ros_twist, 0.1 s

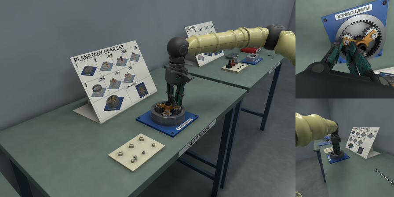R 727 -161 79, 0 0 -100, 57 82 0, 21. Base. Camera 292 634 530, 53 -72 -44, -81 -59 0

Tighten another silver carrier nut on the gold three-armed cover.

twist: {linear: {x: 0.000, y: 0.000, z: 0.000}, angular: {x: 0.00, y: 0.00, z: 0.00}}
gripper: {position: 0.021}
cmd_vel: {linear: {x: 0.000, y: 0.000}, angular: {z: 0.00}}
